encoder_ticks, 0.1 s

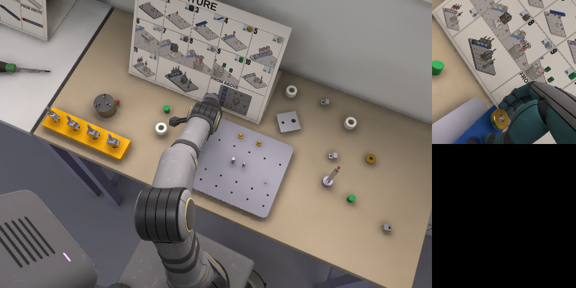R joints -69 16 -48 120 21 15 -7, 468 177 58, -2 -1 -100, 97 24 -2, 40, tips 12 13 104, 18 66 106, 3 66 105. Torso joints 505. Base. Camera 9 -63 1126, 34 16 -93, 44 -90 1
1265,2233,1498,3409,2286,2215,1964,40,12,13,104,18,66,106,3,66,105,505,0,0,2048

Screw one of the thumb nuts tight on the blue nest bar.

1636,2199,1816,3384,2594,2296,1364,41,12,13,104,18,67,105,3,66,105,506,0,0,2048
